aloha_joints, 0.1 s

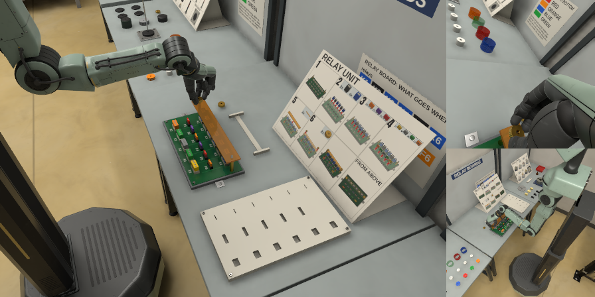R joints 11 1 95 28 -72 -51, 547 18 90, -1 0 -100, 80 60 0, 16, tips 19 38 148, 31 73 150, 8 74 150, -14 50 71. Torso joints 813. Base. Camera 227 -876 784, 30 64 -71, 91 -42 -1
[0.185, 0.018, 1.658, 0.488, -1.252, -0.886, 0.14, 0.019, 0.038, 0.148, 0.031, 0.073, 0.150, 0.008, 0.074, 0.150, -0.014, 0.050, 0.071, 0.813, 0.000, 0.000, 0.000]

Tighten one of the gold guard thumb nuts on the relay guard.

[0.127, -0.045, 1.726, 0.337, -1.123, -0.583, 0.01, 0.021, 0.054, 0.144, 0.029, 0.063, 0.147, 0.007, 0.066, 0.146, -0.014, 0.050, 0.069, 0.813, 0.000, 0.000, 0.000]
